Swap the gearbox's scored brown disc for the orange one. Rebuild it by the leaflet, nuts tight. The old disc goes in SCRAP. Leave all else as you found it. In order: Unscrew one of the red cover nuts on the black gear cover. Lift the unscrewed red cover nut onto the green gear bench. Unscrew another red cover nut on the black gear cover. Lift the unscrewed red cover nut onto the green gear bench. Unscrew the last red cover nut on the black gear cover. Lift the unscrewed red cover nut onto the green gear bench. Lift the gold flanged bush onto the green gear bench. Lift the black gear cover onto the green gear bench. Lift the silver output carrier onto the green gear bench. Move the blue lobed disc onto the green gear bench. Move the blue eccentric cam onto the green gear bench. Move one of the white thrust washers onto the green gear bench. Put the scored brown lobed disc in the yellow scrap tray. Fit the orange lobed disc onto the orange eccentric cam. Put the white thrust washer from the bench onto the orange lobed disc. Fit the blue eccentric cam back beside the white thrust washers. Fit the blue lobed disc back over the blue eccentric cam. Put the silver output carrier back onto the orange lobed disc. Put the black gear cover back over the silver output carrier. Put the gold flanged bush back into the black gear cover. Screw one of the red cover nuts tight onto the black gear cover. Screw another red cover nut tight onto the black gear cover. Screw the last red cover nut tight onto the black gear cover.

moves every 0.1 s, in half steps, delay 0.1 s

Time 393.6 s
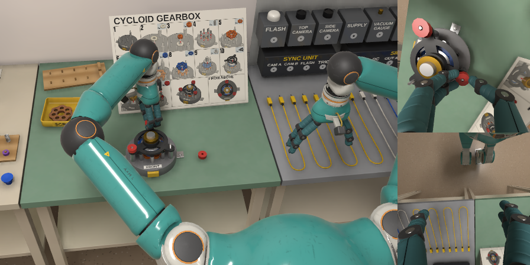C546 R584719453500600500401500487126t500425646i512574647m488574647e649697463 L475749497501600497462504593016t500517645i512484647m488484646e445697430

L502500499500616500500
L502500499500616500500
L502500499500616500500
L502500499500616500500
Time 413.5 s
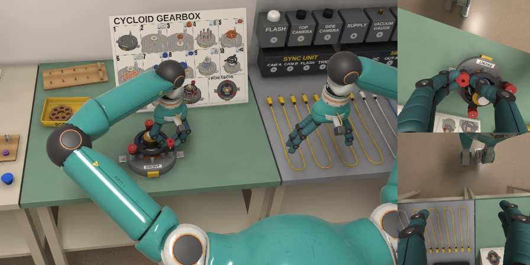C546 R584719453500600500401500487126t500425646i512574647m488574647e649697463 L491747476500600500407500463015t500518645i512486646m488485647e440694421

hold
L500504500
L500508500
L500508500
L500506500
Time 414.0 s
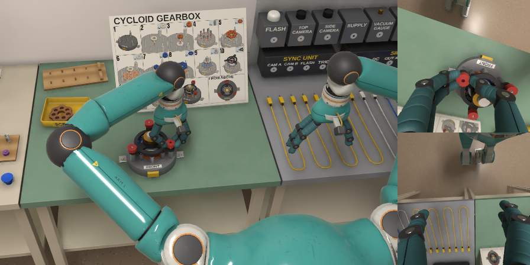C546 R584719453500600500401500487126t500425646i512574647m488574647e649697463 L491748476500600500407500463015t500518645i512486646m488485647e440694421

L500504500
Lt500481492i500512495m500516493
Lt500483493i500511496m500515494
hold
L500502500500504500500
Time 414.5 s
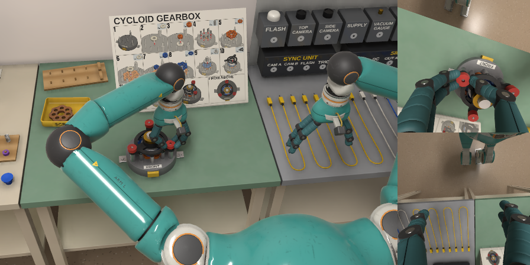C546 R584719453500600500401500487126t500425646i512574647m488574647e649697463 L491748475500600500407500463015t500518645i512486646m488485646e440694421

L500502500500522500500
L500502500500546500500t500481492i500512495m500516494
L500502500500576500500t500479490i500514494m500518492e498504501
L501502502498600501500t500477488i500516493m500520491
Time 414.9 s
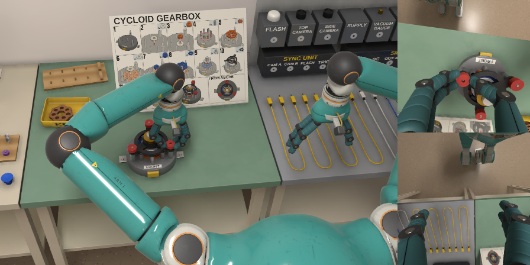C546 R584719453500600500401500487126t500425646i512574647m488574647e649697463 L491749476500600501401500487015t500518645i512486646m488485646e439695421

L501502502498610501500t500475488i500517493m500521491
L501502502500610500500e499506503
L501500502502610499500
L501500502501612502500
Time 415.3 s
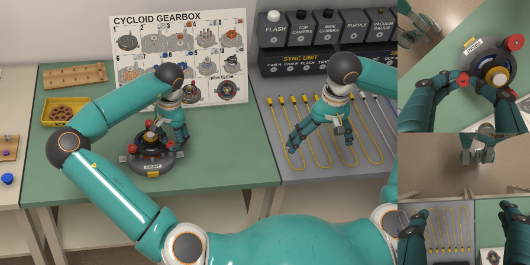C546 R584719453500600500401500487126t500425646i512574647m488574647e649697463 L491749476501600500423501564015t500518645i512486646m488485646e439696422

L501502502501612502500
L501502502500610500500e499506503
L501500502500610500500
L503500501501612502500
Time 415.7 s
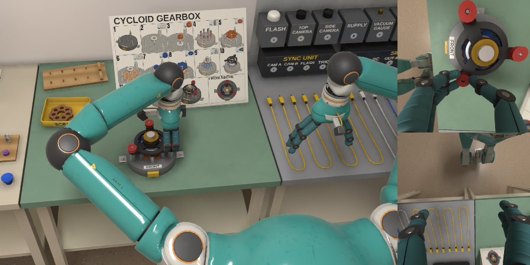C546 R584719453500600500401500487126t500425646i512574647m488574647e649697463 L491749476501600500497500600015t500517645i512486646m488485646e439698423

L503502501500612500500
L503502501500610500500e499506503
L502500499500610500500
L502500499500610500500
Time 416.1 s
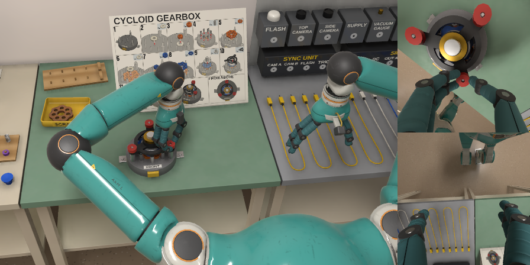C546 R584719453500600500401500487126t500425646i512574647m488574647e649698463 L491749476501600499572500569015t500517645i512486646m488485646e439700424

L502502499500610500500
L502502499502612499500e499506503
L500500500500612500500
L500500500500610500500
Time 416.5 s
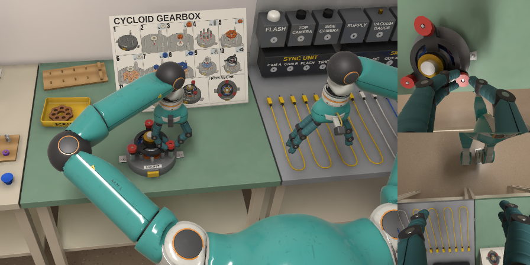C546 R584719453500600500401500487126t500425646i512574647m488574647e649697463 L492749476500600499600500491015t500517645i512486646m488485646e438702425

L500502500500610500500e499508503
L500502500500610500500
L500500500500610500500
L500500500500612500500e498506501
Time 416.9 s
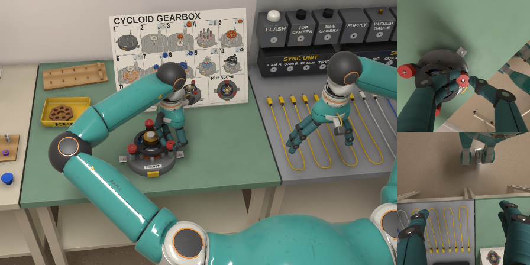C546 R584719453500600500401500487126t500425646i512574647m488574647e649697463 L492749476500600499560500420014t500517645i512486646m488485647e438704426

L500502500500612500500
L500500500500610500500
L500500500500610500500
L500502500500604500500e498506501
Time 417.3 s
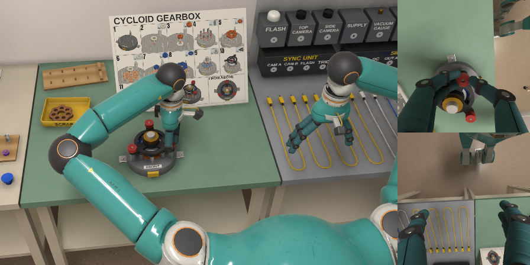C546 R584719453500600500401500487126t500425646i512574647m488574647e649697463 L492749475500600500481500402014t500517645i512486646m488485647e438706426

L500502500500564500500
L500500500500522500500
hold
Lt500478490i500514494m500520492
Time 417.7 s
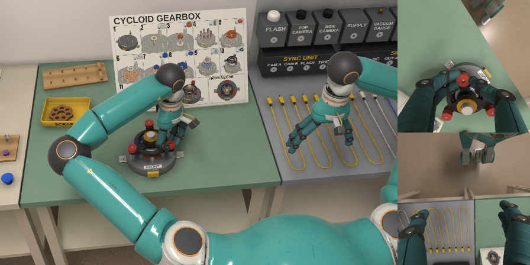C546 R584719453500600500401500487126t500425646i512574647m488574647e649697463 L491749475500600500444500417014t500517645i512486646m488485647e437707426

Lt500486494i500509497m500513495
L498500501501496497500t500495498i500503499m500505498
L498498501505486496500t500501500i500499500m500499500
L499498498503452497500t500502500i500498500m500498500
L500498500501416497500t500503500i500497500m500497500
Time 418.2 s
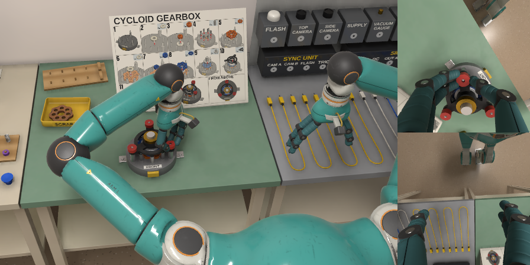C546 R584719453500600500401500487126t500425646i512574647m488574647e649697463 L491749475501600502448502414017t500519645i512485646m488484647e437707425

L500498500500396500500e504488499
L502498499500388500500
L503498501500386500500
L503500501500386500500t500499500i500499500m500498500e508486503
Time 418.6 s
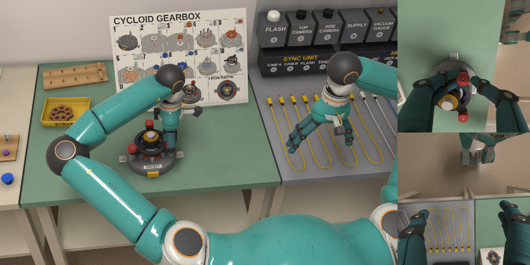C546 R584719453500600500401500488126t500425646i512574647m488574647e649697463 L491748475500600503519503402023t500521645i512482646m488481647e437706425

L503500501500384500500
L503500501500384500500i500498500
L501500502500386500500t500501500e508490505
L499500503500386500500
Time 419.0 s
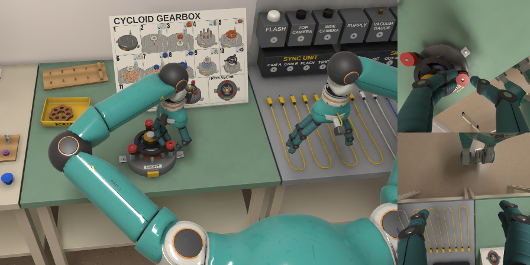C546 R584719453500600500401500487126t500425646i512574647m488574647e649697463 L492748476497600501588503452023t500521645i512481646m488480647e439703426

L501500502500384500500i500499500
L501500502500384500500t500501501e504490500
L499500503500384500500
L498500501500386500500i500499500e502488495
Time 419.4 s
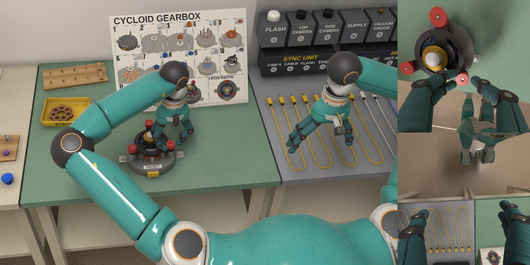C546 R584719453500600500401500487126t500425646i512574647m488574647e649697463 L492748476497600498593503536025t500522645i512480646m488479647e440701426

L498500501500386500500
L498498501500384500500
L498500501500384500500e499490492
L498500501500386500500
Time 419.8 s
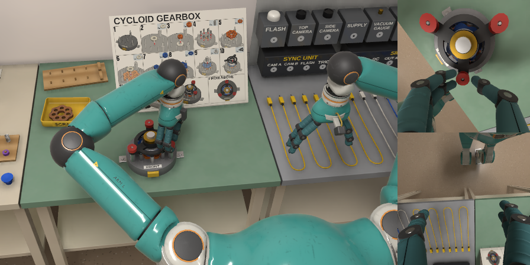C546 R584719453500600500401500487126t500425646i512574647m488574647e649698463 L492748476499600496531504595026t500522646i512479646m488479647e440700425

L498500501500386500500
L497500499500384500500e496492489
L497500499500384500500
L499500498500384500500
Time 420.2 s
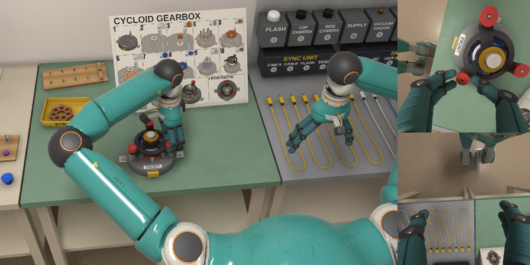C546 R584719453500600500401500487126t500425646i512574647m488574647e649697463 L491748476502600497447504585026t500522646i512479646m488479647e439698423

L499502498500386500500e498490488
L499500498500386500500
L499500496500384500500
L499502498500392500500e498490490
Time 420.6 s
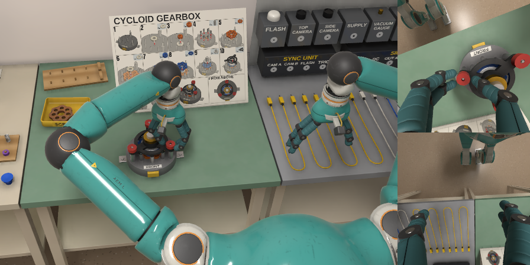C546 R584719453500600500401500487126t500425646i512574647m488574647e649698463 L491748476503600499401504514026t500522646i512479646m488479647e439696421

L500502500500434500500
L500500500500478500500
L500500500
hold
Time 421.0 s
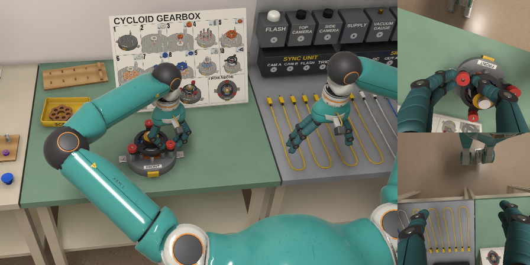C546 R584719453500600500401500487126t500425646i512574647m488574647e649697463 L491748476503600501407503463026t500522646i512479646m488479647e439694420

Lt500495500i500504501m500505500
L500500500500502500500t500494500i500504501m500506500
L500500500500506500500t500494500i500505500
L500500500500508500500t500499500i500506500
L500500500500506500500t500500499i500507499m500501499
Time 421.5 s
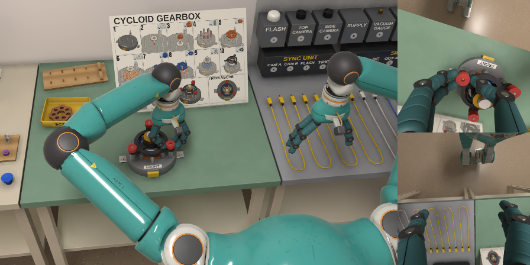C546 R584719453500600500401500487126t500425646i512574647m488574647e649697463 L491748476503600501406503465019t500519646i512482647m488483647e439694420

L500502500500510500500t500492497i500505498m500506498
L500502500500518500500t500486494i500508496m500510496
L498500501500546500500t500485495
L501500502500578500500i500508497
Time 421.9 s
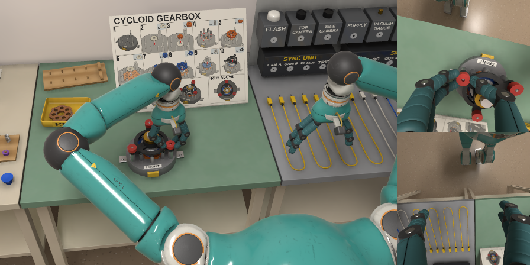C546 R584719453500600500401500487126t500425646i512574647m488574647e649697463 L491749476503600501404503474017t500518646i512484647m488484647e439695420

L501500502500600500500t500488496i500509497m500510497e503504507
L501500502500610500500
L501500502500614500500t500487495
L501500502500616500500t500485494i500511496m500512496
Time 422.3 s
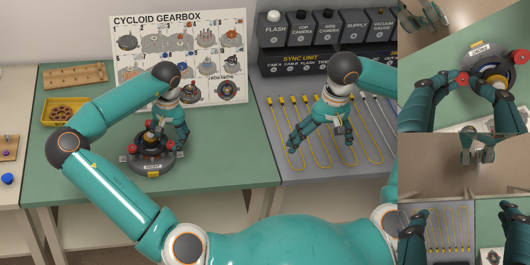C546 R584719453500600500401500487126t500425646i512574647m488574647e649697463 L491749476504600498409504542016t500517646i512483647m488484647e439696421

L503500501500618500500t500484493i500512495m500513495e506502510
L503500501501618502500t500484493i500513495m500514495
L502500499501616502500
L502500499500616500500
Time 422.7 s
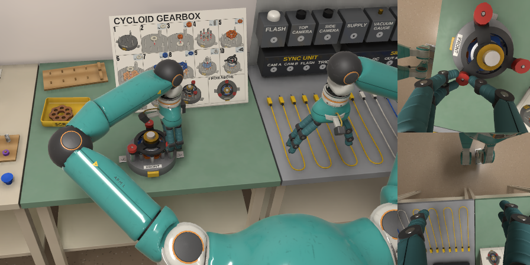C546 R584719453500600500401500487126t500425646i512574647m488574647e649697463 L491749476501600496476504597016t500517645i512483646m488484647e440698424

L502500499500616500500
L502500499500616500500e502504506
L502500499500616500500
L500500500500616500500
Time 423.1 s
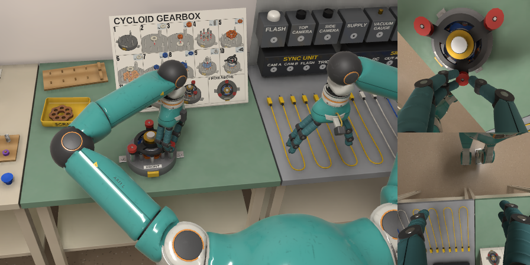C546 R584719453500600500401500487126t500425646i512574647m488574647e649697463 L492749476498600497559504580016t500517645i512484646m488484647e440700426

L500500500500616500500
L499500498500616500500e497504499
L499500498500616500500
L500498500500618500500
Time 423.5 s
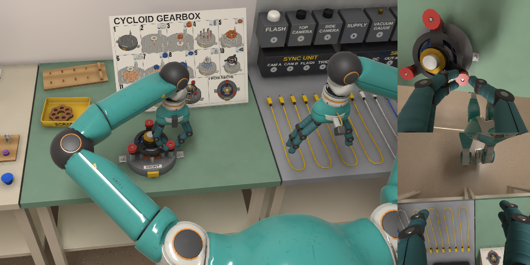C546 R584719453500600500401500487126t500425646i512574647m488574647e649697463 L492749476497600499600503505016t500517645i512484646m488484647e439702426

L498500501500618500500
L498500501502616499500e493506492
L498498501500616500500
L498498501500616500500
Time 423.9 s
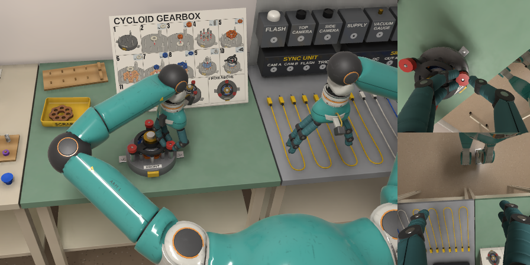C546 R584719453500600500401500487126t500425646i512574647m488574647e649697463 L492749475498600502567503426016t500517645i512484646m488484647e438704425

L498500501500616500500e494508496
L500500500500616500500
L501500502500616500500
L499500503499608498500
